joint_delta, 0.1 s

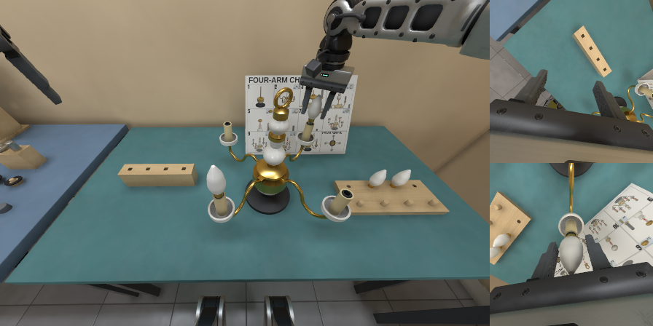R joints 113 26 -116 62 -65 86 62, 565 -203 235, 1 0 -100, 52 86 0, 45. L joints 134 73 -99 112 -76 110 -101, 365 353 356, 20 8 -98, 64 -77 7, 76. Torso joints 362. Base. Head 0 46. Camera 121 0 476, 70 0 -72, 0 -100 0

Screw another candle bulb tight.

R487504525501479510231500 L499501499502499499500500 T501 B500500500 E501499
